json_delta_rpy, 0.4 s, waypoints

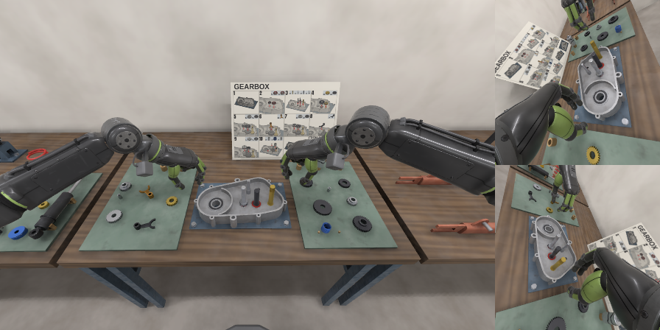R 482 -135 144, 1 1 -100, 60 80 1, 30, tips 15 24 124, 24 69 126, 6 69 125, -10 40 66, -21 39 60. L 496 169 107, 0 0 -100, -51 86 0, 34, tips 15 -22 124, 24 -71 125, 6 -71 125, -10 -40 66, -22 -39 59. Base. Head 0 43. Camera 105 0 543, 73 0 -68, 0 -100 0

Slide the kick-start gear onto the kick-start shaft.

{"right": {"position": {"x": -2.3, "y": -107.3, "z": -49.8}, "rotation": {"roll": -0.3, "pitch": 0.6, "yaw": 2.3}, "thumb": {"thumb_x": 0.3, "thumb_y": 0.1, "thumb_z": -0.1}, "index": {"index_x": 0.0, "index_y": 0.8, "index_z": -0.3}, "middle": {"middle_x": 0.2, "middle_y": -0.2, "middle_z": 0.0}, "little": {"little_x": 0.4, "little_y": 0.3, "little_z": -0.7}}, "left": {"position": {"x": 0.0, "y": -0.3, "z": 0.2}, "thumb": {"thumb_x": 0.0, "thumb_y": -0.1, "thumb_z": 0.0}, "middle": {"middle_x": 0.0, "middle_y": -0.1, "middle_z": 0.0}, "ring": {"ring_x": 0.0, "ring_y": 0.0, "ring_z": -0.5}, "little": {"little_x": 0.1, "little_y": 0.1, "little_z": 0.0}}, "base": {"forward": -0.2, "left": -0.2, "turn_left": 0.0}, "head": {"pan": 0.1, "tilt": 0.0}}
